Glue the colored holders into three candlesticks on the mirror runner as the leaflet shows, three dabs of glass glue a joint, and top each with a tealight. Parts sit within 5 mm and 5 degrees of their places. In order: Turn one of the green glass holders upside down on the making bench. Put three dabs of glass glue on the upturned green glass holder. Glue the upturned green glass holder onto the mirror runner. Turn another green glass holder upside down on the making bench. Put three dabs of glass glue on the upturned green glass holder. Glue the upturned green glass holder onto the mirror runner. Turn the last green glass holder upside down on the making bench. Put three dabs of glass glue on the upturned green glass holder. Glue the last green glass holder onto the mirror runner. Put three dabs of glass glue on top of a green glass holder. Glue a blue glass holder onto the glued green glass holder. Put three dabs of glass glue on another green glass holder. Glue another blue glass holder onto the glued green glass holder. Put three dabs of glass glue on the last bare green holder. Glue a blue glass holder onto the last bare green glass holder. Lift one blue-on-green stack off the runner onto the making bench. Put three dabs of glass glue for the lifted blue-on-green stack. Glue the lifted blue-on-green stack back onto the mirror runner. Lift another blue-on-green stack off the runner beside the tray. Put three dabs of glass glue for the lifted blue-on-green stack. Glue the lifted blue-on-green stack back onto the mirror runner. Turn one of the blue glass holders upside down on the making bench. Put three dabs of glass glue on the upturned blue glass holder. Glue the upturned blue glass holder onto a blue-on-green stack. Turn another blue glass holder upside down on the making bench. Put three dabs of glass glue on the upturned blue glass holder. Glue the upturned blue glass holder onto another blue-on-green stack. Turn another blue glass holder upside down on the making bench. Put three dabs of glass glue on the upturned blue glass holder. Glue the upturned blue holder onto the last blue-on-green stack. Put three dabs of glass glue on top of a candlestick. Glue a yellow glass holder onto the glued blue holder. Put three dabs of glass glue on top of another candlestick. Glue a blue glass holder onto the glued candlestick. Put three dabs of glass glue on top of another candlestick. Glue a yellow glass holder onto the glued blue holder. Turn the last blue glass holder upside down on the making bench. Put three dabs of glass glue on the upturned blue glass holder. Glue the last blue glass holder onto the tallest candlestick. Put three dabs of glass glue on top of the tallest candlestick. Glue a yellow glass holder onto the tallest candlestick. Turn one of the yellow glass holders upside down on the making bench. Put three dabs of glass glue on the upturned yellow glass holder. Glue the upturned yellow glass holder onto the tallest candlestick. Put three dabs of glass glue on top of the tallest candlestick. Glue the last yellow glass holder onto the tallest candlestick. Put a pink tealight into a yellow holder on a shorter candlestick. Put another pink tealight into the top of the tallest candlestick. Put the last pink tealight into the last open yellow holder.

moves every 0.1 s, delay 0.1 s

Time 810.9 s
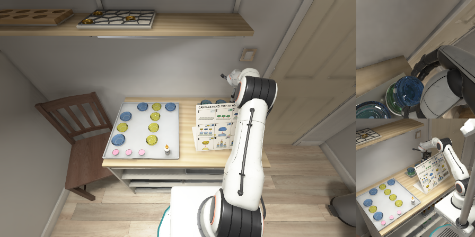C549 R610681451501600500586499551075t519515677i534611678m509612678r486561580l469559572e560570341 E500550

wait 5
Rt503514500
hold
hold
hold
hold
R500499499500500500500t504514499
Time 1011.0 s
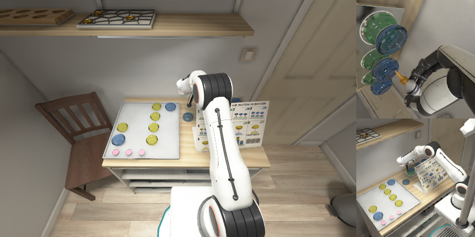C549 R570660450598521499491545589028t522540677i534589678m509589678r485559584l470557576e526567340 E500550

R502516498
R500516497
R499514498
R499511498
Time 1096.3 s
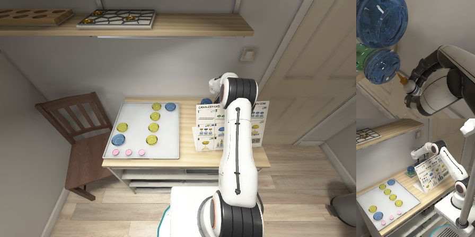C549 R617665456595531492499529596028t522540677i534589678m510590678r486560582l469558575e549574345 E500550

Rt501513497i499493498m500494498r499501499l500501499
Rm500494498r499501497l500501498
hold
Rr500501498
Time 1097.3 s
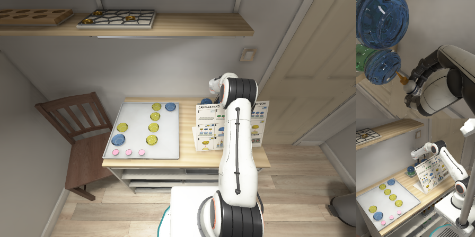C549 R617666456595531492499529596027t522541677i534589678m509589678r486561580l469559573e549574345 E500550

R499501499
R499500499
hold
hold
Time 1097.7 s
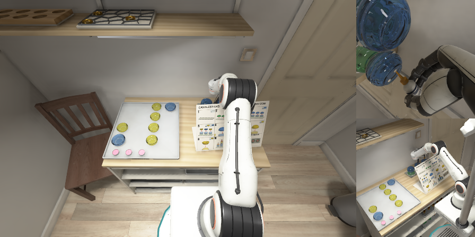C549 R617666456595531492499529596027t522541677i534589678m509589678r486561580l469559573e548574345 E500550

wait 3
R501497499t500510498i499494499m500496499l500500499
R502495499t500509498i499495499
R505494500t499508498m500497499
R509495501t500507499i499496499l501500500
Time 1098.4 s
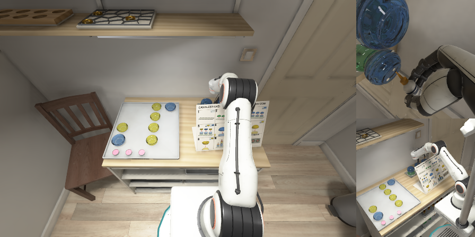C549 R617665456595531492499529596027t522541677i534589678m509590678r486561580l468559572e549574345 E500550

R512498503l501500501
R514500504t500506499r500500501
R511501503i500497499r500499501l501500502
R507501501500499500500m500497499r500499501l501499502
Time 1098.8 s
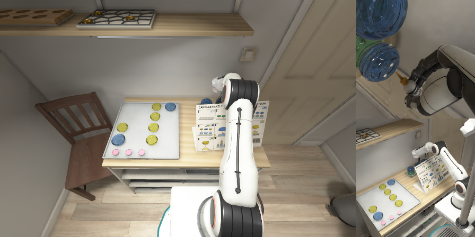C549 R623665458595531492499529596028t522540677i533589678m509590678r486561580l469559573e551576346 E500550

R503500500r500499501
hold
Rr500500501l501500501
hold
Rt501507498i499496499r500500501
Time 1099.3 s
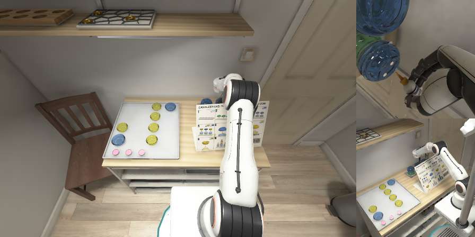C549 R624665458595531492498529596028t522540677i534589678m510590678r486560582l469558575e552576346 E500550

Rt501511497i499494499m499495498
Rt501513497m499494498r500500498l500500499
Rt501513497i499493498m499493498r500501497l500501498
hold
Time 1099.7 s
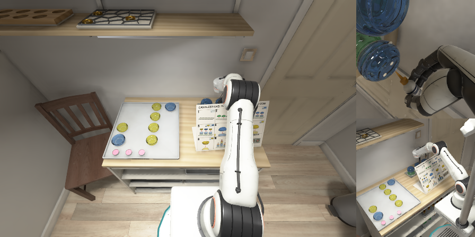C549 R624665458595531492498529596027t522541677i534589679m509590678r486560582l469558574e552576346 E500550

Rt501513497
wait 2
R499500498
R498501498
R497501498
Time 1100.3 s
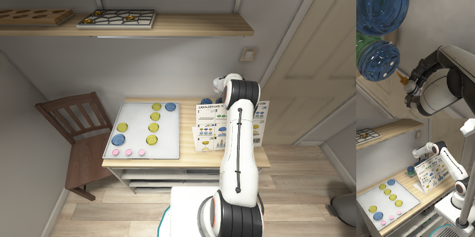C549 R624665458595531492498529596027t522541677i534589678m509589678r486561580l469559573e552576346 E500550

R497501498
R498501498
hold
hold
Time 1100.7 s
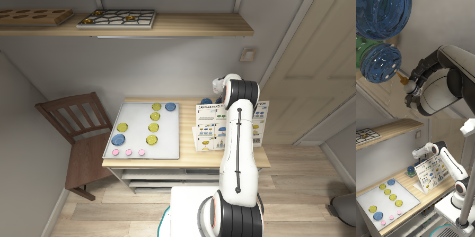C549 R623666458595531492498529596027t522541677i534589678m509589678r486561580l469559573e551576346 E500550

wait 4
R500495499t500511498i499494499m500495498r499501499l500500499
R500491499t500509498i499495499
R499485499t500508498m500496498
R499481498499500499500i499496498
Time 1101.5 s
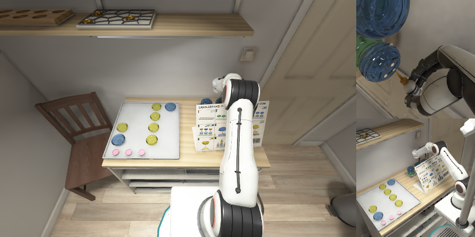C549 R623665458595531492498529596027t522540677i534589679m509589678r485561580l468559572e551575345 E500550

R497479499498499498500t500507499i500496499m500497499l501500501
R494480499496499498500i500497499r500499501
R490485499492497496500
R486489500490496493500t500507498r500499501l501499502
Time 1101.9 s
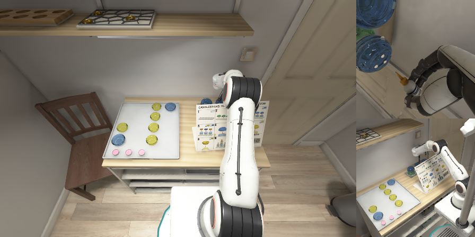C549 R621657458596529493498532595028t522540677i534589678m509590678r485561580l469559573e550572343 E500550

R483494499488495492500r500499501
R483496499486494491500r500499501
R484496499486494491500r500500501l501500501
R484497499486494491500
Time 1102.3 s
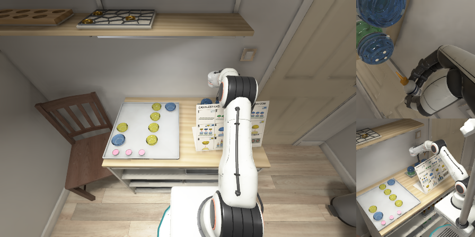C549 R615653458599516497495550587028t522540677i534589678m509590678r486560582l469558574e546571344 E500550

R483496499486494491500
R483496499486494491500
R483496498486495492500
R481497498486494492500
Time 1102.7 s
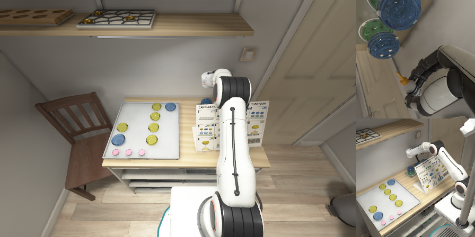C549 R608651459600503504495568574028t522540677i534589678m509590678r486560583l469558575e542572344 E500550

R480497499486494492500
R479497499486494492500
R479497499486494492500
R480498498486495492500
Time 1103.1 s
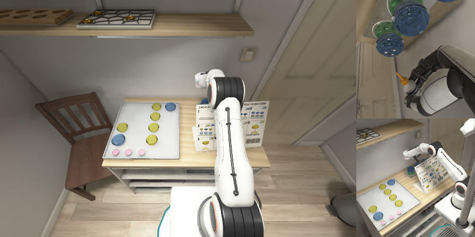C549 R599650459599492515498582557028t522540677i534589678m509590678r486560583l469558575e538573345 E500550

R480498499486495493500
R480498498486494493500
R479498497486494492500
R479498496486494492500
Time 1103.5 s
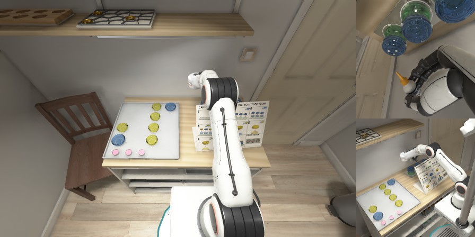C549 R589649460595486527504593537028t522540677i534589678m509590678r486560583l469558575e533573345 E500550

R478499496486494493500
R476499496485494493500
R475500496485495493500t501506499r500499501l501500501
R474501496485495493500
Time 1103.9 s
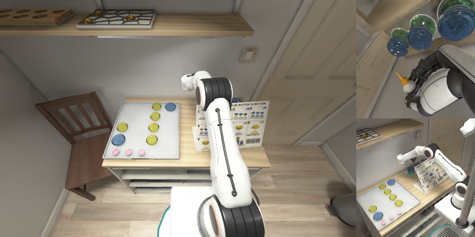C549 R579649459590482540512598516028t522540677i534589678m509590678r486560583l469558575e528573344 E500550

R473501495486494494500
R474500494486494494500
R472501492485494494500
R470503490485495494500
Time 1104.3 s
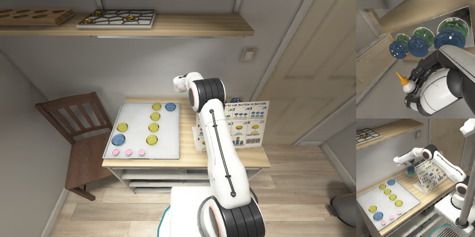C549 R567649458584484553521598495028t522540677i534589678m509590678r486559584l470558576e523574344 E500550

R468504488485495494500
R467504486486495495500
R465505484486495495500
R463505482486495495500
